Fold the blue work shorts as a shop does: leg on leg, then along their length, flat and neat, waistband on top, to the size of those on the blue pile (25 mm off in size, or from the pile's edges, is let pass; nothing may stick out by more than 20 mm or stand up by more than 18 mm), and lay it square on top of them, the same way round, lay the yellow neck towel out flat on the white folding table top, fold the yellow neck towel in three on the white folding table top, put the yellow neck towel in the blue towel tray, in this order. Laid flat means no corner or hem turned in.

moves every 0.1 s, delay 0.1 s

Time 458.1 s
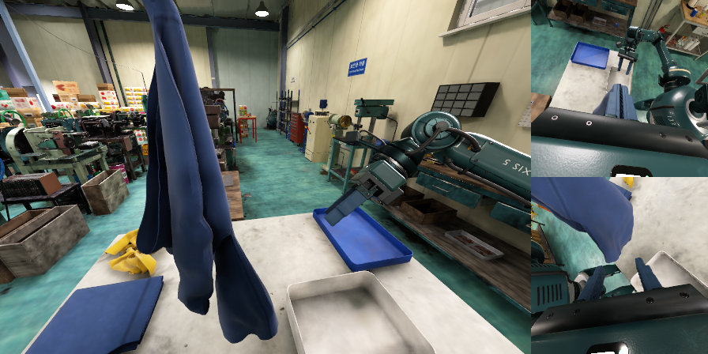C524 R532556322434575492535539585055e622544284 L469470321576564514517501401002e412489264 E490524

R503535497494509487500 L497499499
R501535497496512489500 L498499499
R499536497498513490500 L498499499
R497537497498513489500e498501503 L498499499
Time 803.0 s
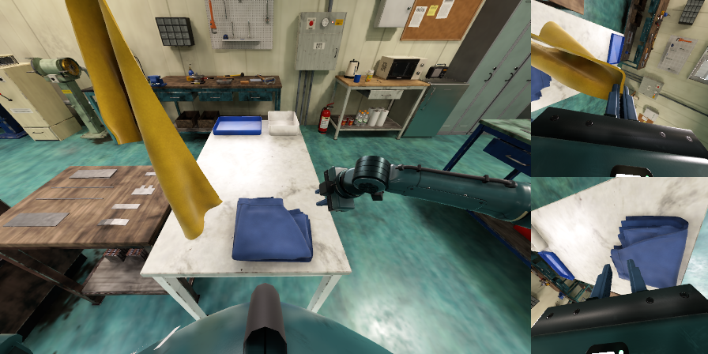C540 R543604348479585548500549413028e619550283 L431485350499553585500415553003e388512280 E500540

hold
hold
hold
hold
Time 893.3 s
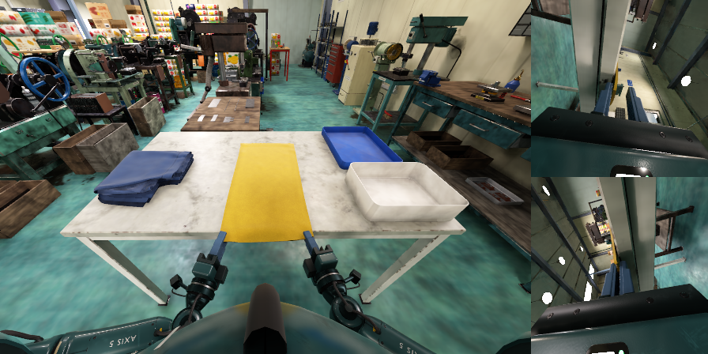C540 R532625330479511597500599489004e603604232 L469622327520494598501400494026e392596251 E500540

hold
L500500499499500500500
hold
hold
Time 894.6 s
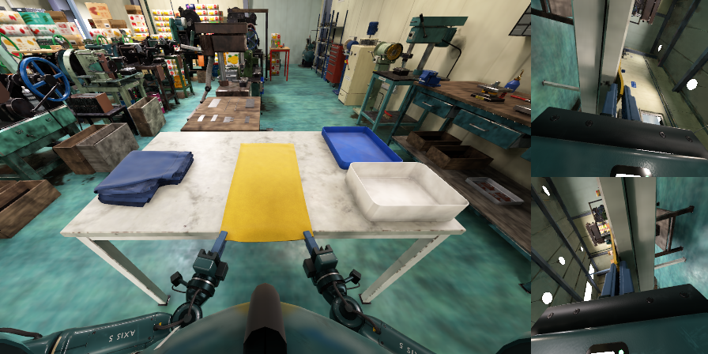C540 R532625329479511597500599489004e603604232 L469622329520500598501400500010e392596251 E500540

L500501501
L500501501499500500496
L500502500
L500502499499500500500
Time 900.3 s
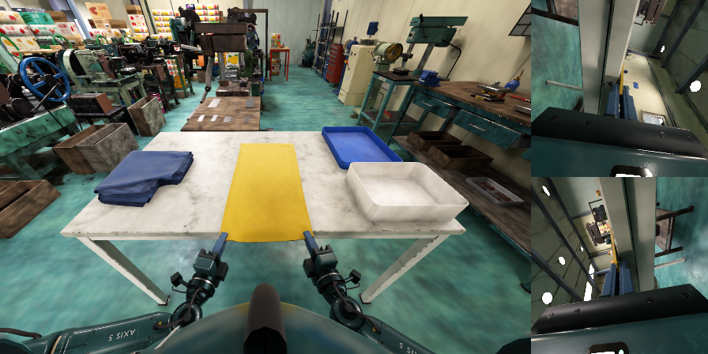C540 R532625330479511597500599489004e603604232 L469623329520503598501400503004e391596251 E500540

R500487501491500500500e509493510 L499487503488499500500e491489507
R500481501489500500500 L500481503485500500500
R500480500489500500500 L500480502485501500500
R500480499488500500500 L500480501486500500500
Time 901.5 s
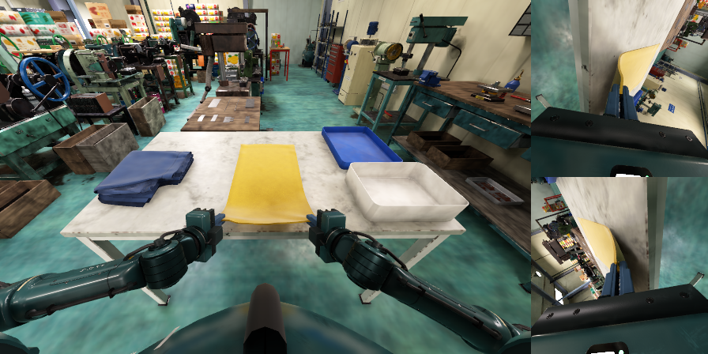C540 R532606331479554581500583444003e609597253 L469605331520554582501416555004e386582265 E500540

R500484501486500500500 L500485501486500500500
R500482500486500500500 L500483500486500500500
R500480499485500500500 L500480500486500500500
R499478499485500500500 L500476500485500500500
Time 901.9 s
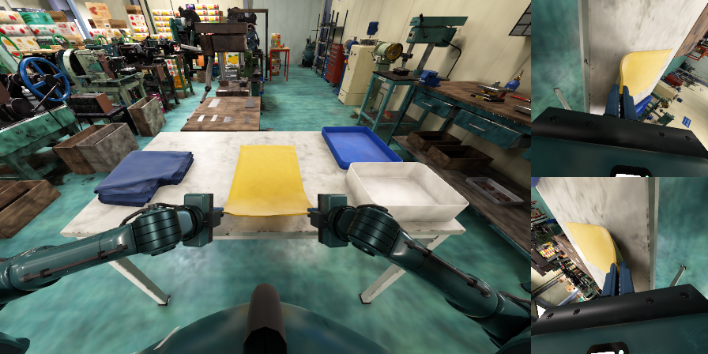C540 R532599331479569569500571429003e607594264 L468599332520569570501429570004e387577272 E500540

R499475499485500500500 L500474499485500500500
R500474499485500500500e487483535 L500473497485500500500
R500472498486500500500e494473535 L501472497486500500500
R500471498488500500500e501465532 L501470497487500500500e509480521
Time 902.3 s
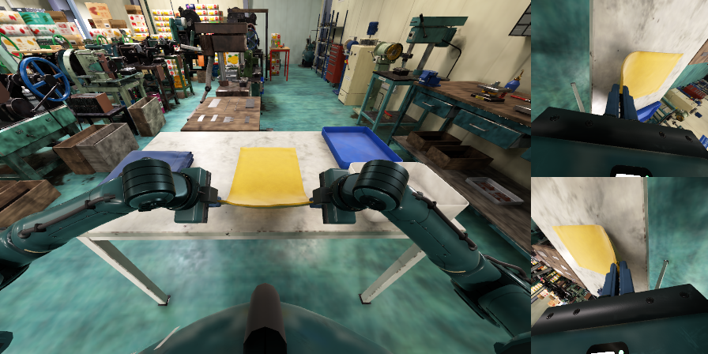C540 R532589330479582553500554416003e601589278 L468588331520582554500445584004e390571281 E500540

R501469497489500500500e504461528 L501469496489500500500
R501469495489500500500e504460523 L500468496490500500500e508477517
R500468494490500500500e504459520 L500468496490500500500e505471515
R499470495490500500500e502463517 L500470496490500500500e502467512
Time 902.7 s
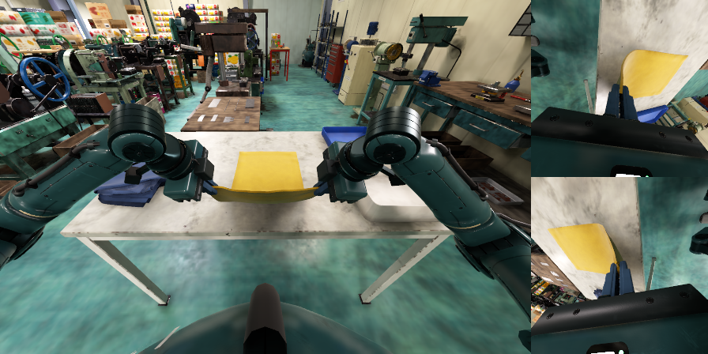C540 R532577329479589541500542409003e602574290 L469577330520589542501457590004e393563289 E500540

R499474496491500500500e500469514 L500476495491500500500e501471509
R499484497494500500500 L500485497494500500500
hold
hold
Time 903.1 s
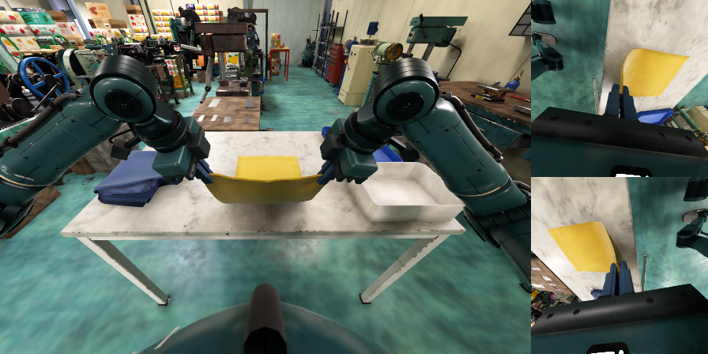C540 R532567327480593530500531405003e602561296 L469566328520593530501469595004e394551293 E500540

hold
hold
hold
hold
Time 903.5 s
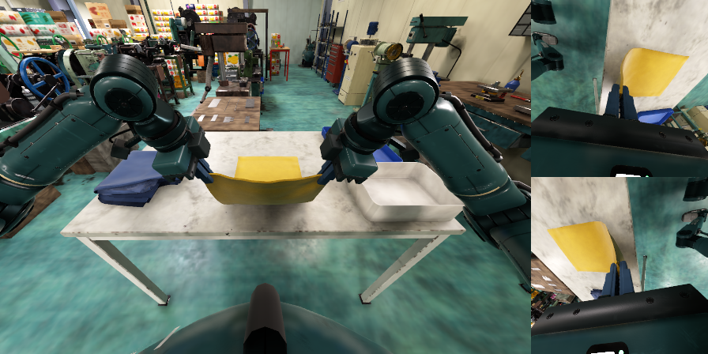C540 R532567327479593530500531405003e602561296 L469567328520593530501469595004e394551293 E500540

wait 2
Le494491497
Le489479494
Le487472492
Re500499500 Le489470492
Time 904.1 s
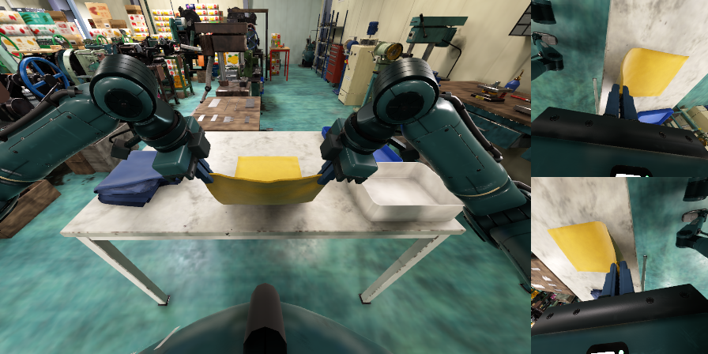C540 R532567327480593530500531405003e602561296 L469566328520593531501469595004e392547292 E500540

Le490471491
Le492472491
Le494472491
Le496472491
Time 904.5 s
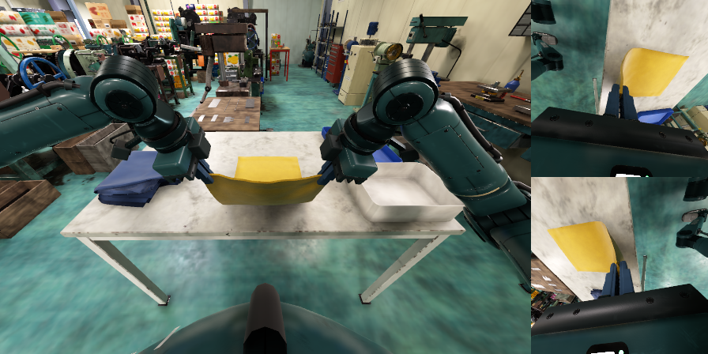C540 R532567327480593530500531405003e602561296 L469567328520593530501469595004e389535289 E500540

Le497472491
Le498473490
Le499477491
hold
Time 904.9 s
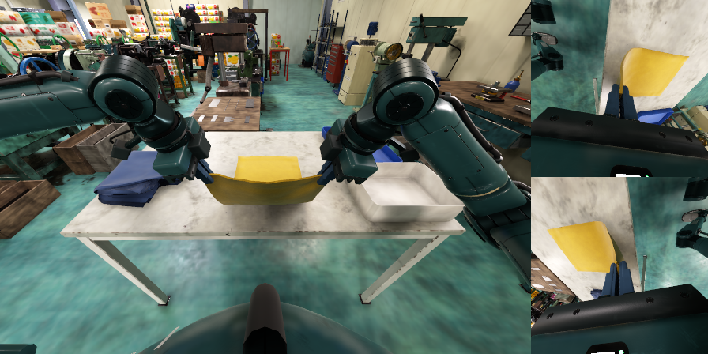C540 R532567327480593530500531405003e602561296 L469567328520593531501469595004e388524285 E500540

hold
hold
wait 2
Re509489497
Re516476494
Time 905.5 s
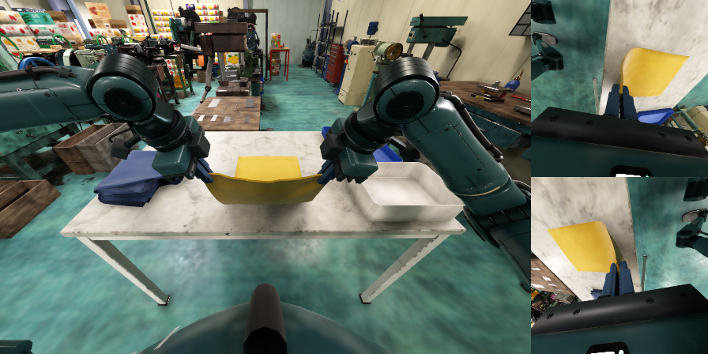C540 R532567327480593530500531405003e602561296 L469566328520593530501469595004e388520284 E500540

Re519468493
Re518467492
Re515468492
Re513469490
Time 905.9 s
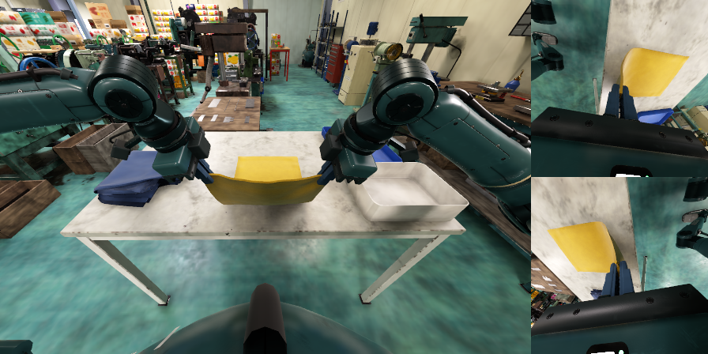C540 R532567327480593530500531405003e608549294 L469567328520593530501469595004e388520284 E500540

Re511470490
Re510466489
Re511456487
Re509462487
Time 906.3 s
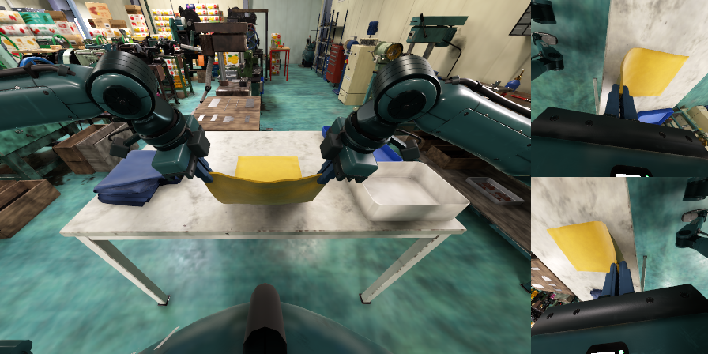C540 R532566327479593530501531405003e612538291 L469566328520593530501469595004e388520284 E500540

Re504471490
Re502468489
Re501477492
hold
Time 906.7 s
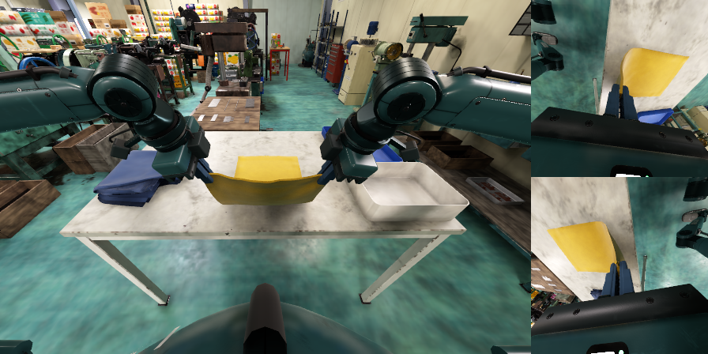C540 R532567327480593530500531405003e614524286 L469566328520593530501469595004e388520284 E500540

L500500500
hold
hold
hold
hold
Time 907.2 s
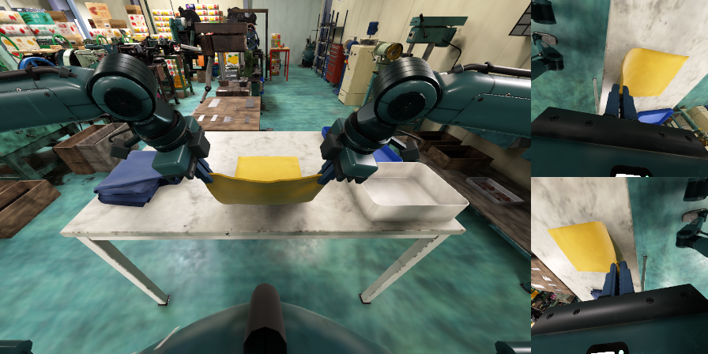C540 R532567327479593530500531405003e614522286 L469566328520593530501469595004e388520284 E500540

R500490498498500500500 L500491498498500500500
R500483498495500500500 L501485498496500500500
R501489503493500500500 L501491503494500500500
R501503510492499500500 L501503511492500500500
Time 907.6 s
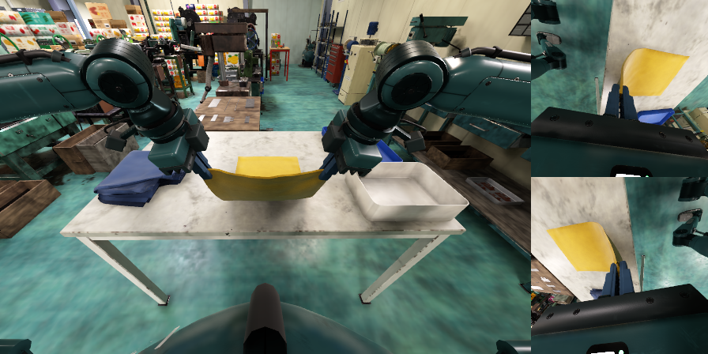C540 R532562327479594526500527404003e613521286 L469563328520594527501472596004e388519284 E500540

R501514519492500500500 L500513521492500500500
R501518526492500500500e490506513 L500518527492500500500
R502520529492500500500 L500521527492500500500
R502521527493500500500 L501521526492499500500
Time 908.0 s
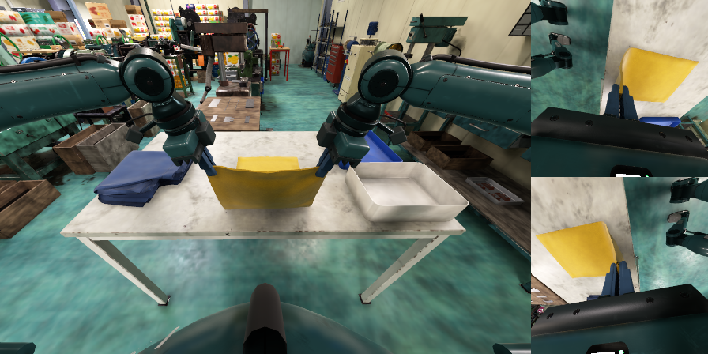C540 R533568335479597515501515401003e610523290 L469569336520597516501484599004e392522289 E500540

R502520523493500500500 L501520523493499500500
R501518521494500500500 L501518520494500500500
R501519520494500500500 L500518519494500500500
R500519519494500500500 L500518519494500500500
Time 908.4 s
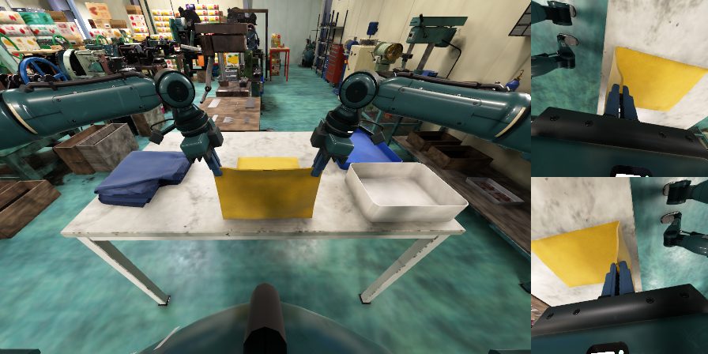C540 R533576345479598505501505400003e605527296 L469577345520598505500494600004e398526295 E500540

R500518519493500500500 L500518519494500500500
R500516517493500500500 L501517517494500500500e516506511
R501515515494500500500 L501515514493500500500
R501513512494501500500 L501512512494500500500
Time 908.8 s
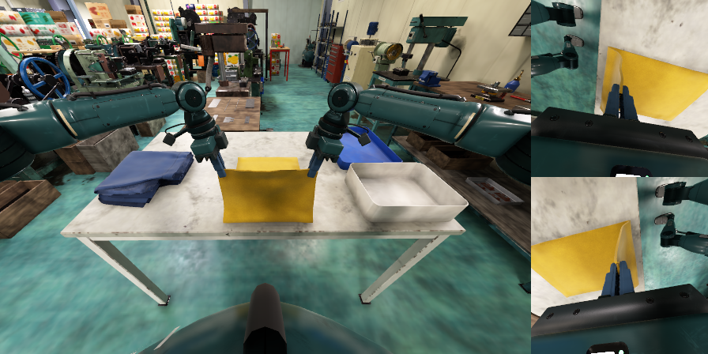C540 R533584353479598495501495400003e598532301 L469584353520598496500504600004e405530300 E500540

R501508507
R500502503499500500500 L500502502
R500499500
hold
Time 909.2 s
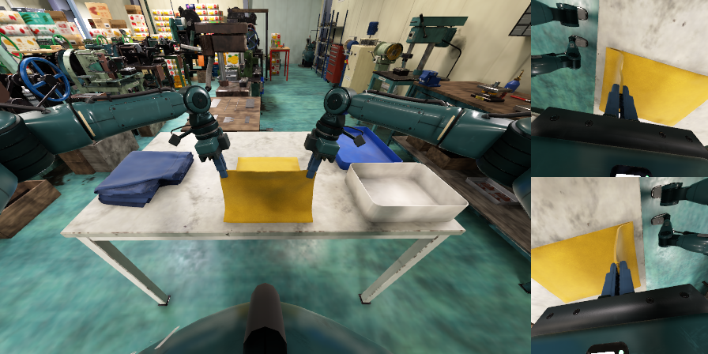C540 R534587355479597491501491400003e594534303 L470587355520598492500508600004e409532303 E500540

hold
hold
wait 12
R500500499 L500500499 B501500500
R500500498 L500500498 B502500500
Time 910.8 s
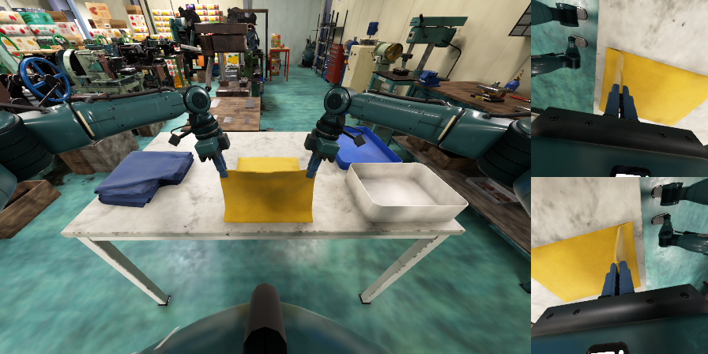C540 R534587355479597491501491400003e595534303 L469587355520598492500508600004e408532303 E500540

R500500497 L499500497 B504500500
R500500495 L499500496 B505500500
R500500494e503496498 L500500494 B506500500
R500500493 L500500493499500500500 B507500500
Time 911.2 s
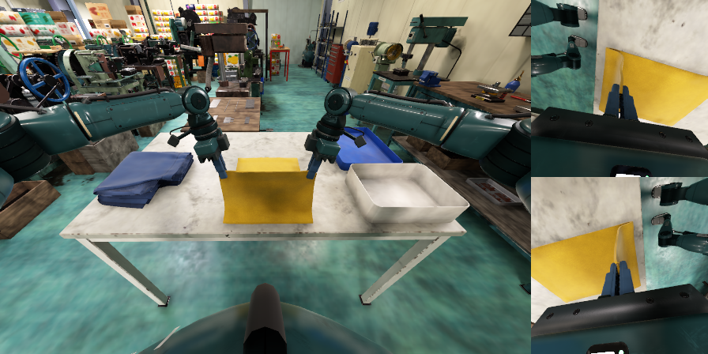C540 R534587354479597491500491400003e595534303 L469587354520598492500508600004e407532303 E500540

R500500492 L500500492 B508500500
R500500491499500500500 L500500491 B509499500
R499500490 L500500490 B510499500
R499500488 L500500489 B511500500
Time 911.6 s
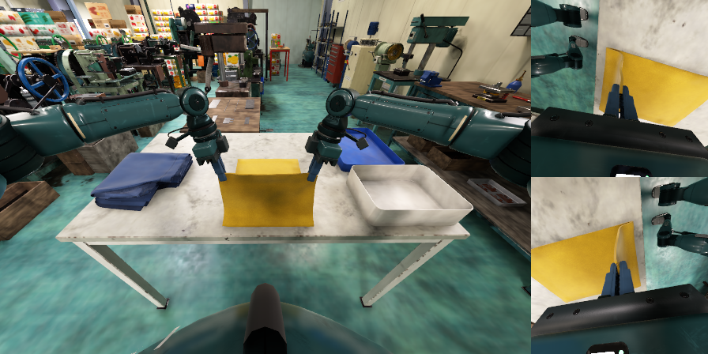C540 R534586351479597491501491400003e597532302 L469587350520598492500509600004e406531301 E500540

R500500488 L499500489 B511500500
R500500487 L499500488 B512500500
R500500486 L500499486 B514499500
R500500486 L500500485e492496494 B515499500
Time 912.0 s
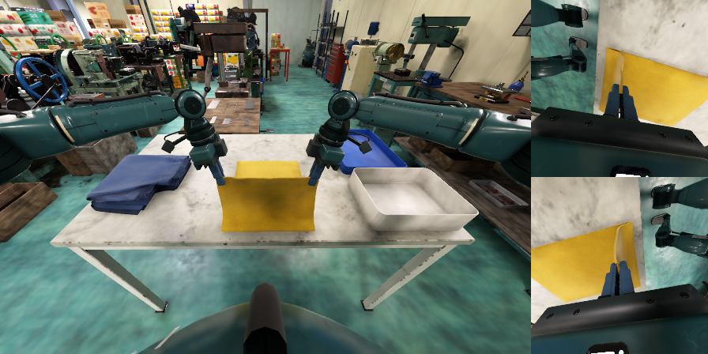C540 R533586346479597491501491400003e600533300 L469587346520598492500508600004e403531300 E500540

R499500486 L499501485 B515499500
R499500484 L499500484 B515500500
R500500483 L499499483 B516500500
R500500483e507496494 L500500483 B517500500
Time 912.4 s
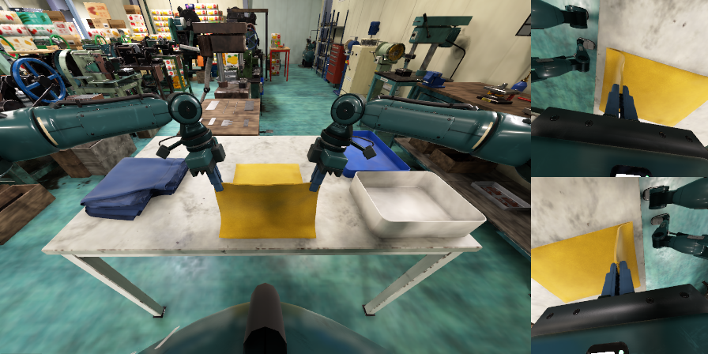C540 R533586340479597491500491400003e603532298 L469587340520598492500509600004e399530298 E500540

R500500483 L500501483 B517499500
R499500483 L500500483 B517499500
R499500482 L499499482 B518500500
R500500483 L499500482 B518500500
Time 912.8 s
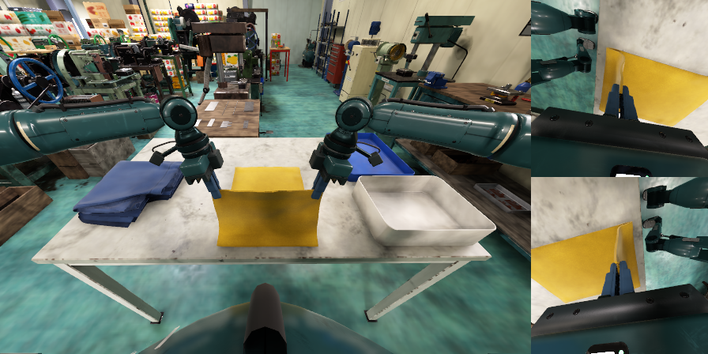C540 R533586332479597491501491400003e607531295 L469586332520598492500508600004e396530294 E500540

R499500483 L499501482 B518500500
R500499482 L500500482e493496493 B518499500
R500499481 L500499482 B518499500
R499500482 L499500483 B518499500
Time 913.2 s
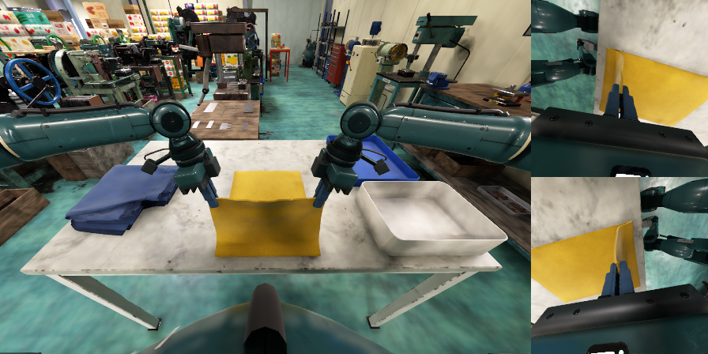C540 R533586325479597491500491400003e610531293 L469586325520598492500508600004e393529292 E500540

R499500483e505496495 L499500483 B517500500
R499500483 L499500482 B517500500
R500500483 L500500483 B517500500
R500501484 L500501484 B516499500
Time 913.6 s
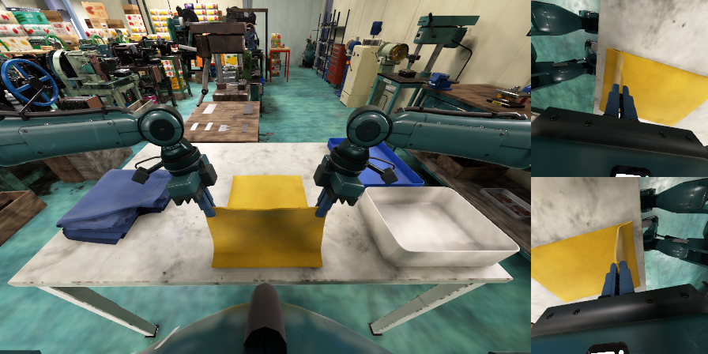C540 R532586318479597491501491400003e612531290 L468586317520598492500508600004e390529289 E500540

R500500484 L500500485 B516499500
R499500485 L499500485 B515499500
R499500486 L499499485 B514500500
R500500486 L499500486 B514500500
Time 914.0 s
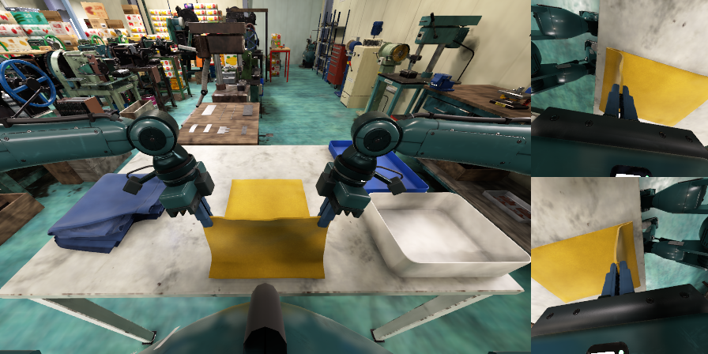C540 R532586312479597491501491400003e614531289 L468586312520598492500508600004e388529288 E500540

R500499487 L500500487 B513500500
R500500488 L500500488 B512499500
R499500489 L500500489 B511499500
R499500490 L500500490 B510500500
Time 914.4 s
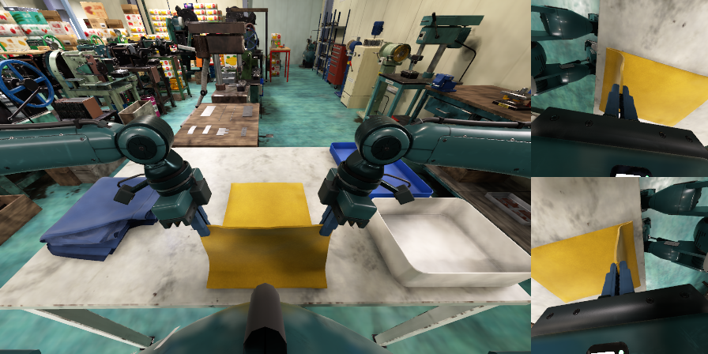C540 R532586306479597491501491400003e615531287 L468586305520598492500508600004e386529285 E500540

R500500491 L500500491 B509500500
R500500492 L499500492 B508500500
R500500493 L500500493 B507500500
R500500494 L500500494 B506500500
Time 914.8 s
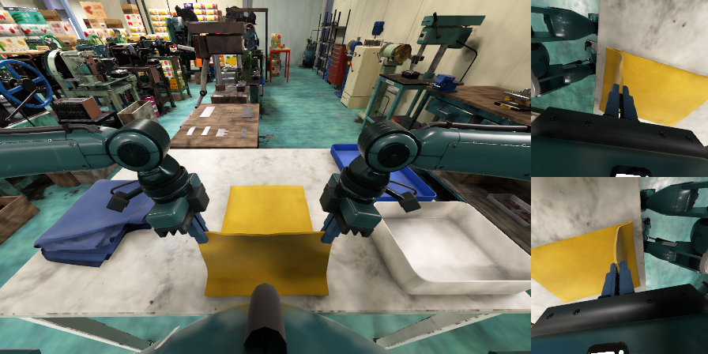C540 R532586302479597491500491400003e616531286 L468586302520598492500509600004e385529284 E500540

R500500496 L499500496 B504500500
R500500497 L500500497 B503500500
L500500498
R500500498 L500500498 B501500500
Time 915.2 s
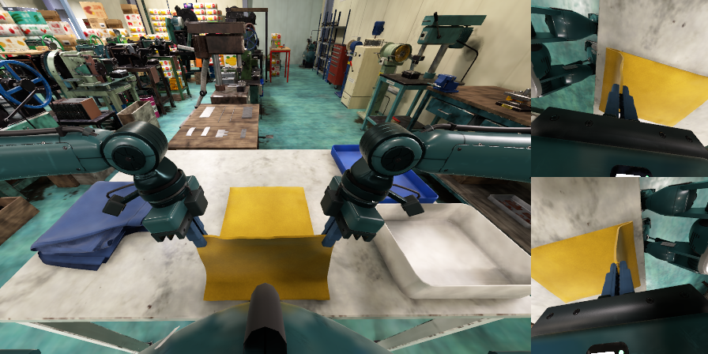C540 R532586300479597491501491400003e616531286 L468586300520598492500509600004e385529283 E500540

R500500499
hold
hold
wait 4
R501504504496500500500 L501504504496500500500
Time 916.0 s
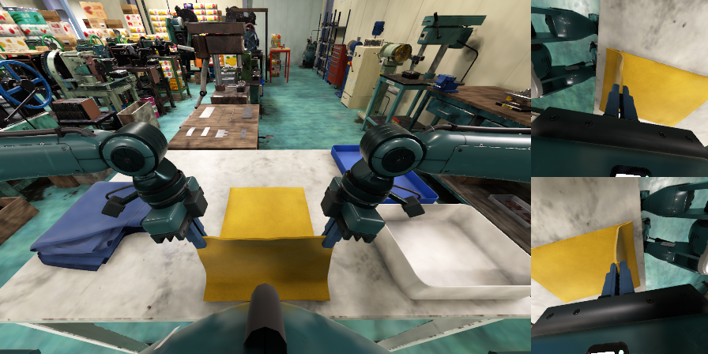C540 R532586300479597491501491400003e616531286 L468586299520598491500509600004e385529283 E500540

R501508509493500500500 L501509509493500500500
R501512513491500500500 L501513514491500500500
R500513514491500500500 L501513515491500500500
R500513515491500500500 L501513514491500500500
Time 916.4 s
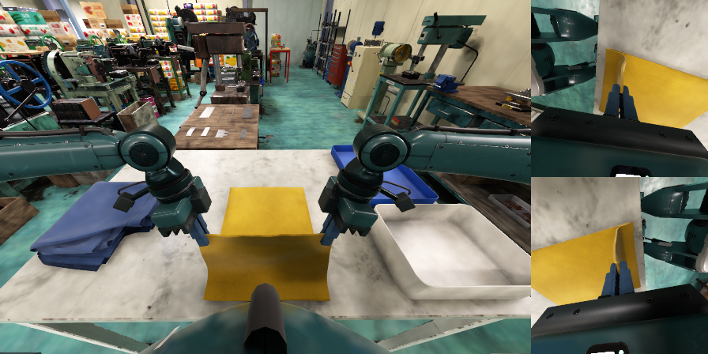C540 R532588302479597484501484401003e615533288 L468589302520597485500515599004e387531286 E500540

R500513516491500500500 L502513515491500500500
R501513514491500500500 L502514515491500500500
R501513513491500500500 L502515515491500500500
R501514512491500500500 L501515514491500500500
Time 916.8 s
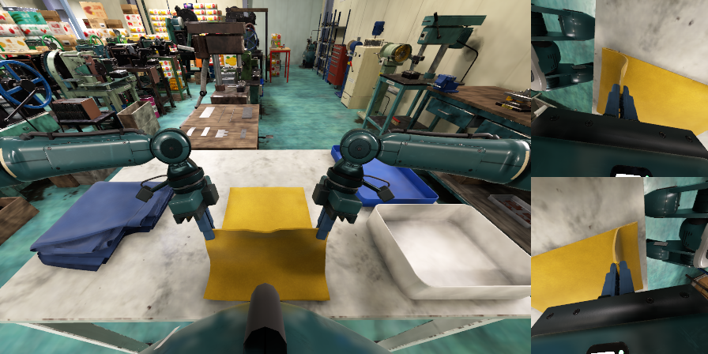C540 R532594309479593470501470405003e611537292 L469595309520593471500530595004e391535291 E500540

R501516513491500500500 L500515513491500500500
R501516513491500500500 L500516513492500500500
R501516512491500500500 L501517513492500500500
R501517512491500500500 L501518512491500500500e515509511
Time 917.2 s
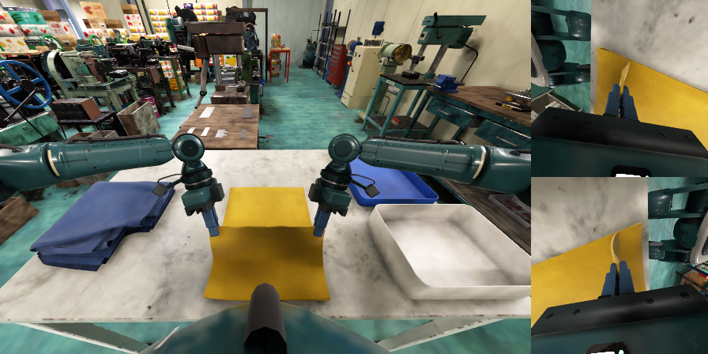C540 R533601314479588458501457410003e606542296 L469601314520589459501542591004e396540296 E500540

R501517512491500500500e485510510 L501518512491500500500
R501517511491500500500 L500517512492500500500
R500515510492500500500 L500516511491500500500
R500518509492500500500 L500517510491499500500
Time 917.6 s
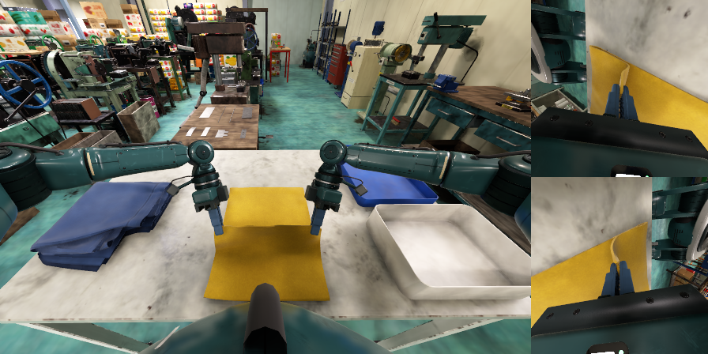C540 R533608319479582447501446416003e600547300 L469609319521583448501553585004e403545300 E500540

R500517509492500500500 L502516510492499500500
R500517509492500500500 L501517509493500500500
R500516509492500500500 L500516508493500500500
R500514509492500499500 L500515507492500500500
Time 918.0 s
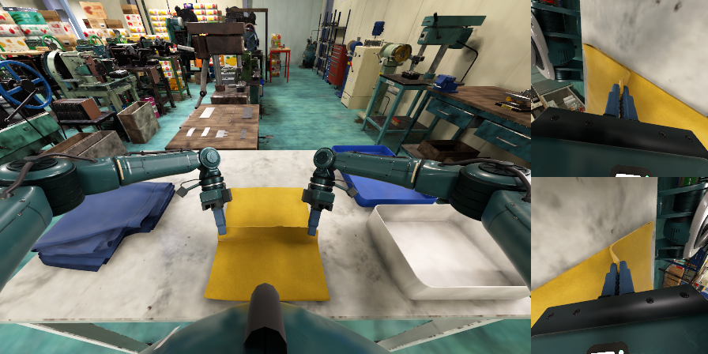C540 R533615323479575437501436423003e593553304 L470616323521576438500563578004e411551304 E500540

R500512507493500499500 L500512506492500500500
R500507504496500500500 L500507504
R500503501
L500500500
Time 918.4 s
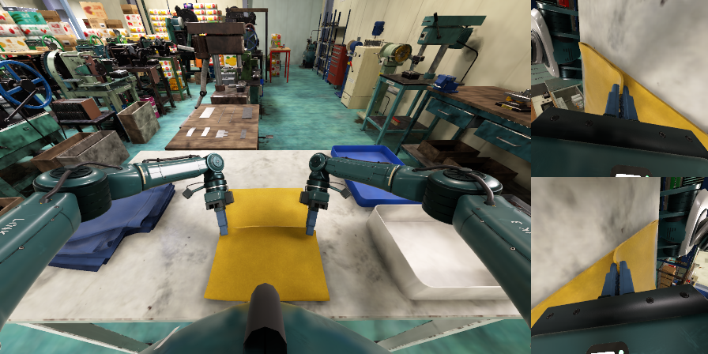C540 R533620326479569430501429430003e585558306 L470621325521569431501571571004e418556306 E500540

hold
R500500500499500500514 L500500500500500500503
R501500500499500500503
R501500500500500500503 L500500500500500500505
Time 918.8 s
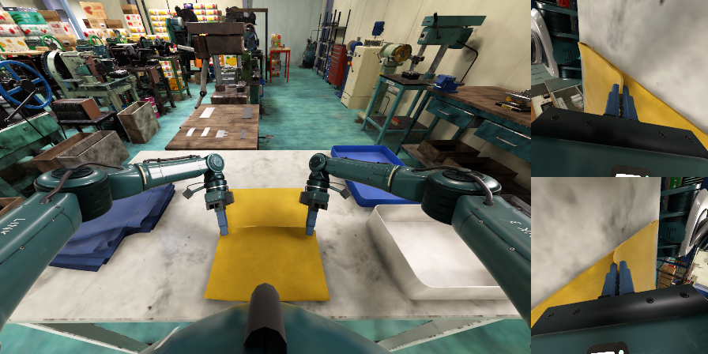C540 R533620326479569430501429430006e585558306 L470621326521569431501570571005e418556306 E500540

hold
R500499500500500500504 L500499500500500500503
hold
R500499502 L500499501
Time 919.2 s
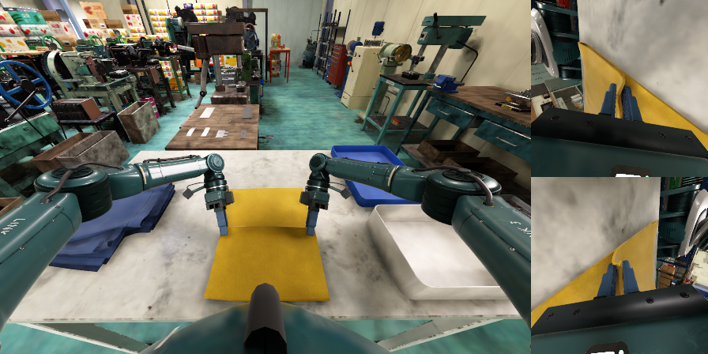C540 R533620326479569430501429430013e586558306 L470621326521569431501570571013e418556306 E500540

R500500507 L500499506
R499500512501500500500 L500499512501500500500
R499500515502500500500 L500499515
R500499515 L500499516502500500500
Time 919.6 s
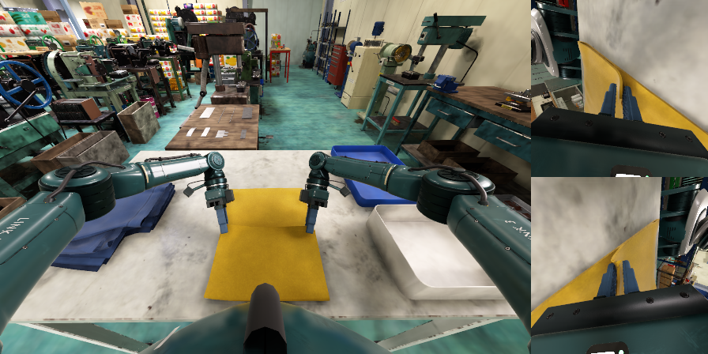C540 R533620329479569430501429430013e583558307 L470621328521570431501570571013e420556307 E500540

R500499516502500500500 L500499516
R499499515 L500499515502500500500
R499499510 L500500509
R500500503
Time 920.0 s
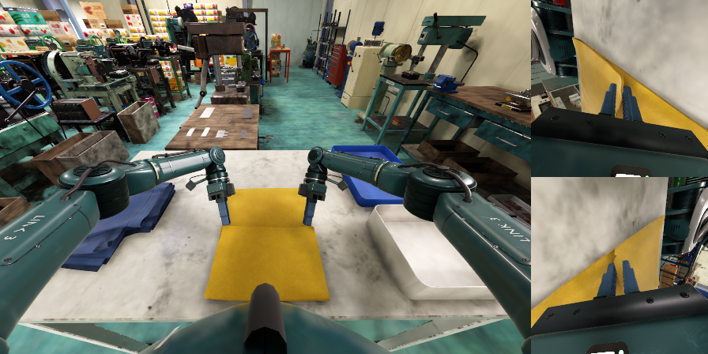C540 R533619335479570432501431428013e577558308 L470620335521571433501569573013e425557308 E500540

hold
hold
R500497508506500499505e503490502 L500497509506501501503
R500494517512499498500 L500494517511501502505
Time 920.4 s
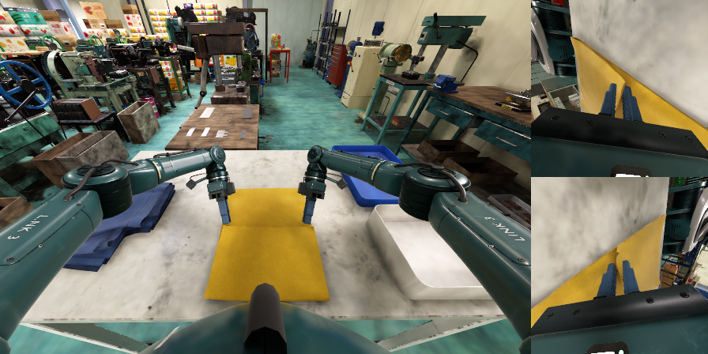C540 R533619336479571433501431427013e576558309 L470620336521572434501568573014e426557308 E500540

R501491522514499498500 L500491522514501502500
R501491524514499498500 L499492524514501502500
R500492525514499498500 L499492526514501502500e501484502
R500492527514498498504 L499492527514501503504
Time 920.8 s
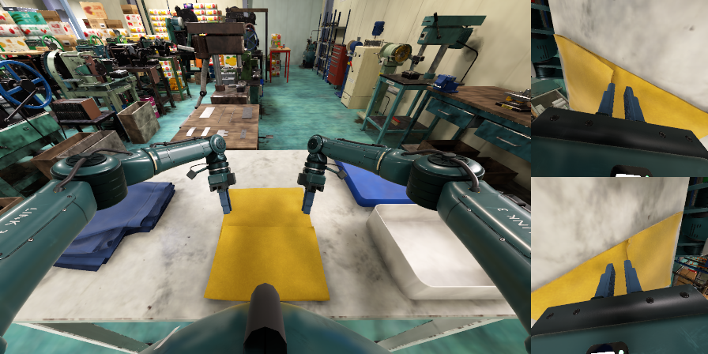C540 R533616345482583448500447415018e578552309 L469617345518584448500552585018e425552309 E500540

R501494527514498498500 L500494527514502502500
R501496529514499498503 L501497528514502502504
R500501530514499497500 L501501530514501503500
R500505533514499496504e484495504 L500504532514501504503
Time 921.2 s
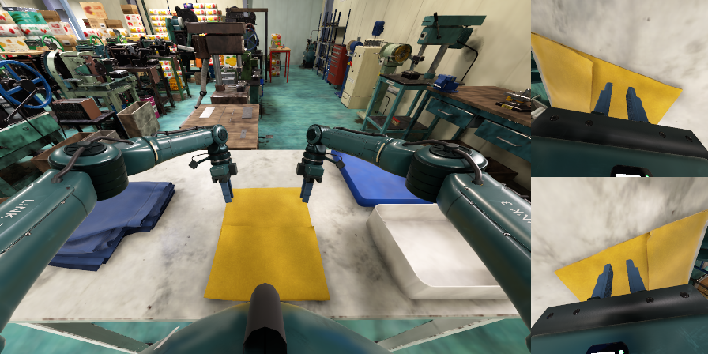C540 R533613357486593465501465407025e576548310 L469614357514593466501534594026e427547310 E500540

R500507536514499496500 L500507535514501504500
R501508537514500496503 L499508537514500504503
R501508534514500496500 L500509534514500504500
R501508530513499496500 L500508529513501504500
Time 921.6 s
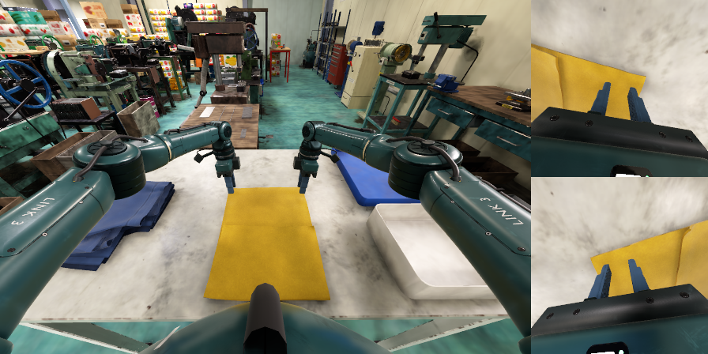C540 R534616371492598484500484401032e568547312 L469616371508598485500515599032e435547311 E500540

R500505519509499497500 L500505518509501502500
R500502507 L500502507
L500501501e502497501
hold
